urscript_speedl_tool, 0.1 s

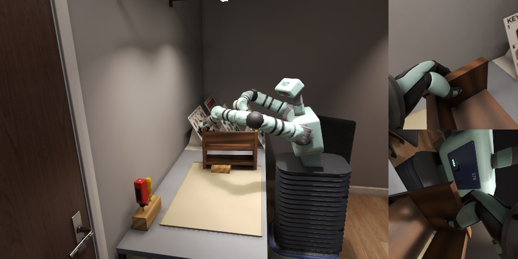R 370 581 1691, -5 91 -42, 99 0 -12, 12, tips 11 26 104, 14 51 105, 3 51 105. L 45 581 1724, 5 91 42, 99 0 -11, 12, tips 13 -29 104, 17 -53 106, 4 -54 105. Base. Camera 821, -1 31 95, 100 4 0

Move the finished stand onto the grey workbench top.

speedl(in_tool([-0.004, -0.001, -0.009, 0.00, 0.00, 0.00]), a=5) # right
rq_move(254) # right
set_thumb([0.000, 0.000, 0.000]) # right
set_index([0.000, 0.000, 0.000]) # right
set_middle([0.000, 0.000, 0.000]) # right
speedl(in_tool([0.016, -0.004, -0.014, 0.00, 0.00, 0.00]), a=5) # left
rq_move(254) # left
set_thumb([0.000, 0.000, 0.000]) # left
set_index([0.000, 0.000, 0.000]) # left
set_middle([0.000, 0.000, 0.000]) # left
set_base([0.000, 0.000, 0.00])
